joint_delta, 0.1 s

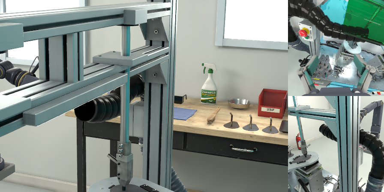R joints -13 -34 -19 135 -3 10 -27, 465 -55 1295, 93 0 -36, 12 -95 30, 96. Camera 1202 -1295 1660, -34 91 -23, 94 35 2

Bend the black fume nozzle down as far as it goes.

R456516447517458436444500
